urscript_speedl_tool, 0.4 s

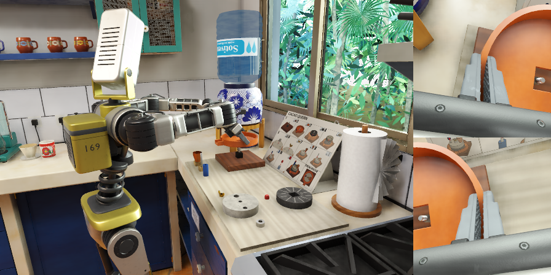R 177 376 1267, 62 77 18, 28 0 -96, 6. L 125 377 1441, 61 77 18, 29 0 -96, 6. Base. Camera 531, -1 27 96, 100 4 0

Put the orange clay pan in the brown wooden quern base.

speedl(in_tool([-0.053, -0.002, 0.066, 0.00, 0.00, 0.00]), a=5) # right
rq_move(255) # right
speedl(in_tool([-0.055, 0.000, 0.066, 0.00, 0.00, 0.00]), a=5) # left
rq_move(255) # left
set_base([0.000, 0.000, 0.000])
